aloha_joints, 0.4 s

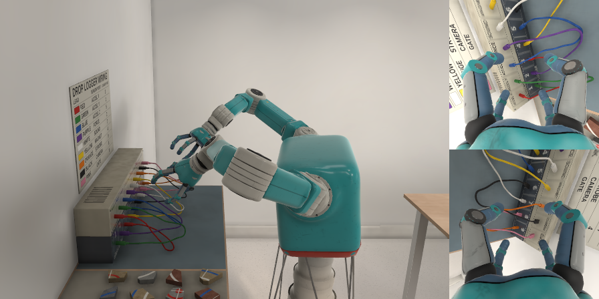R joints 110 64 -80 121 -109 51 -77, 508 -70 173, 61 47 -63, 79 -29 55, 85, tips 0 -49 123, 49 0 123, 0 49 123, -49 0 123. L joints 126 89 -98 140 -112 59 -59, 463 232 173, 75 -16 -64, -59 -59 -55, 84, tips 0 49 124, 49 0 123, 0 -49 123, -49 0 124. Torso joints 282. Base. Camera 82 1347 650, 18 -94 -29, -98 -19 2
[2.203, 1.561, -1.709, 2.447, -1.954, 1.033, -1.027, 0.67, 0.000, 0.049, 0.124, 0.049, 0.000, 0.123, 0.000, -0.049, 0.123, -0.049, 0.000, 0.124, 1.925, 1.123, -1.388, 2.120, -1.898, 0.896, -1.338, 0.67, 0.000, -0.049, 0.123, 0.049, 0.000, 0.123, 0.000, 0.049, 0.123, -0.049, 0.000, 0.123, 0.282, 0.000, 0.000, 0.000]

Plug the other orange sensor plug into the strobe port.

done
